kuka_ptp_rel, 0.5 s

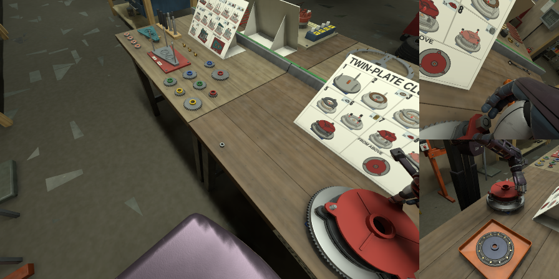R joints 109 29 -134 98 64 -66 116, 561 -172 976, -2 0 -100, 80 -60 -1, 28, tips 12 19 104, 20 60 105, 5 60 105, -8 34 56, -18 33 50. Torso joints 719. Base. Head 50 55. Camera 97 54 1429, 37 44 -82, 77 -64 0

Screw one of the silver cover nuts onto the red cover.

PTP_REL {A1 -4.80, A2 15.40, A3 7.91, A4 -0.74, A5 4.84, A6 28.18, A7 -62.16}
GRIP(28.6)
SET_torso({t1 0.9})
